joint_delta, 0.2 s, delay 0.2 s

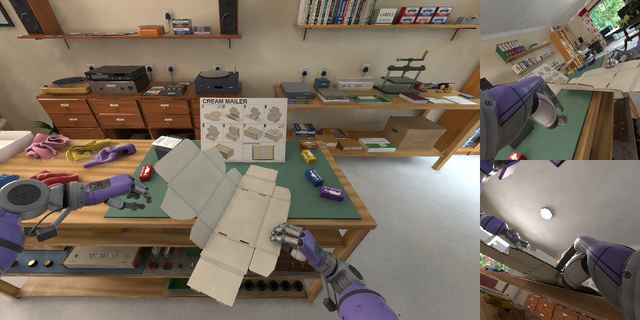R joints 24 14 -2 63 137 -79 -116, 436 -102 855, 43 88 -22, 18 16 97, 0, tips 14 38 124, 21 49 123, 3 52 125, -13 52 122. L joints 28 55 -4 99 104 -55 -56, 487 273 956, 27 -35 -90, -55 71 -44, 1, tips 15 -35 125, 16 -58 125, 6 -44 74, -10 -40 66. Torso joints 469. Base. Head 0 38. Camera 155 0 1370, 79 0 -62, 0 -100 0

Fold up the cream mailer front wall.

R344401535677499654410500t507540476i499484491m503486492r502490495 L501500499500499500501501t500500501i500500500m500500500r500500500 B500500500 E499500
